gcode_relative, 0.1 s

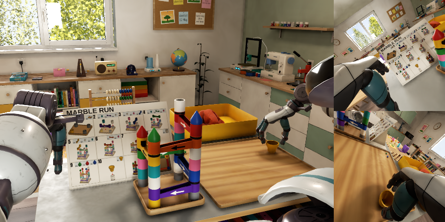R 798 -490 67, 0 0 -100, 71 71 0, 63, tips 21 16 153, 34 100 154, 9 100 154. L 807 445 205, 20 -6 -98, -94 26 -21, 119, tips 22 14 152, 30 -130 154, 6 -130 154. Camera -97 578 604, 83 -47 -29, -49 -87 1

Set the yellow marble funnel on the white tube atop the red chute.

T1 G91 G1 X-0.1 Y-0.1 Z-2.6 A0.0 B0.0 C0.0 S63.7
